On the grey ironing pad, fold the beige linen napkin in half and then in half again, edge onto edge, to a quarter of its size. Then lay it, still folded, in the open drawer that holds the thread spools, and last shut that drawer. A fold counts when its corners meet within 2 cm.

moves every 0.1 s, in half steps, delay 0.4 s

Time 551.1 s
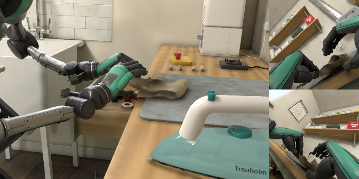C518 R500564472559538571525408528052t515513624i521580625m504580625r487580622l472583609e410562370 L505565492590542491458591506000t514459626i523450626m504453626r488453622l472451609e387554554

hold
R500502496t500505500i500495500m500495500r500494500l500496500
Rt500504500i500496500m500495500r500494500l500496500
R500502496t500503500i500496500m500495500r500494500l500496500
Rt500503500i500496500m500495500r500494500l500496500
R499500496t500504500i500496500m500495500r500494500l500496500
R500500496i500496500m500495500r500494500l500496500
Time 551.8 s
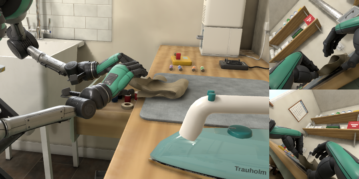C518 R500564472559538571525408529041t515518624i521575625m504575625r487575622l472579609e410562370 L505565492590542491458591506000t514459626i523450626m504453626r488453622l472451609e387554554

R500502496t500504500i500496500m500495500r500494500l500495500
R500502496t500504500i500496500m500495500r500494499l500495500
Rt499504500i500496500m500495500r500494499l500495500
R499500496t499504500i500496500m500495500r500494500l500494500
R500500496t500504500i500496500m500495500l500494500
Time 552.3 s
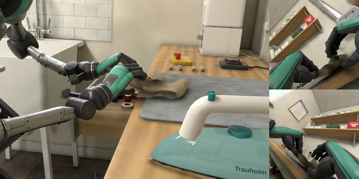C518 R500565471559538571525408529029t515523624i521569625m504567625r487565622l472572609e410562369 L505565492590542491458591506000t514459626i523450626m504453626r488453622l472451609e387554554

Rt500504500i500496500m500495500r500495500l500494500
R501500497t500505500i500496500m500495500r500494500l500494500
R499502498t500505500i500496500m500495500r500494500l500494500
R499504496t500505500i500496500m500494500r500494500l501494500
Rt500505500i500496500m500494500l501494500
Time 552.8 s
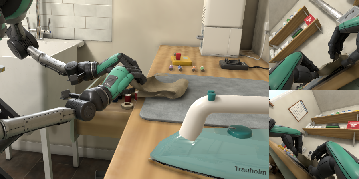C518 R500565470559538571525408529018t515529624i521563625m504560625r487557622l472564609e410561368 L505565492590542491458591506000t514459626i523450626m504453626r488453622l472451609e387554554

R499504498t500506500i500495500m500494499l500494500
Rt500507500i500495500m500494499l500495499
Rt499508499i500494500
Rt498509499i500494499
Rt498506498
